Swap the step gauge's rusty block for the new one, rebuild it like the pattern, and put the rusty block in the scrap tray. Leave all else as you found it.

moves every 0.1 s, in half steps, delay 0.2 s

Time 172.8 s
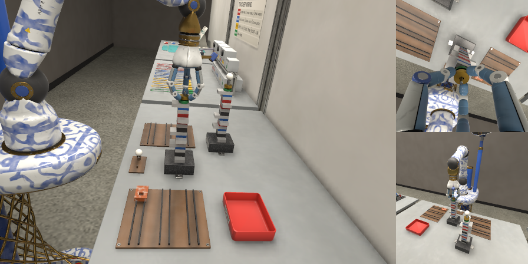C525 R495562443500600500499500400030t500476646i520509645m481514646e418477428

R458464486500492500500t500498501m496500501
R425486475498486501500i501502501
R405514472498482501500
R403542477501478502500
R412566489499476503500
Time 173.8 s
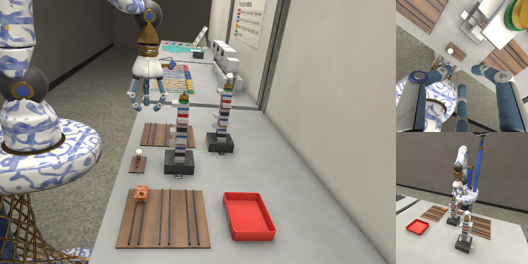C525 R465576438500600499527499404041t500471647i525514647m475515647e399473420

R482604530502482499500
R485598526502484499500e563520548
R490580519502488499500
R495556512502492499500
R497528504
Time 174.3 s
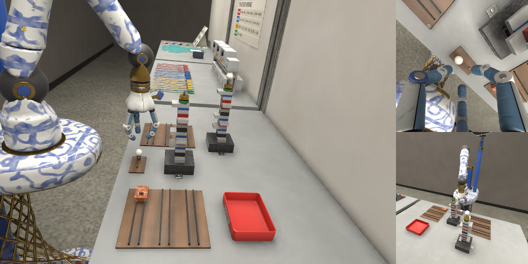C525 R459604445499600499543500410041t500471647i525514647m475515647e414477431

hold
hold
hold
R500518500
R500536500
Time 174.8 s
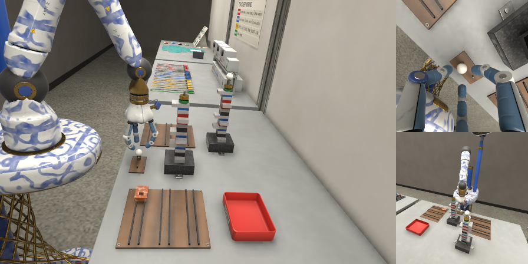C525 R459609446499600500545500411041t500471647i525514647m475515647e417478433

R500540500
R500532500
R499518498
hold
R500500500
